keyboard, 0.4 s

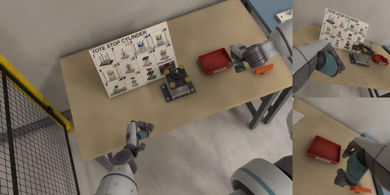R 309 1244 800, 0 100 0, -11 0 99, 27, tips 25 26 133, 24 93 137, 9 54 93. L -129 1207 457, 64 64 42, 55 0 -83, 0, tips 12 -56 151, 27 -55 152, 9 -54 92. Base. Camera 1350, -11 89 45, 99 12 0

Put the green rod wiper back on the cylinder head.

R> d56 f59 w23 q9 x2 thumb 0 2 0 index 1 -4 -4
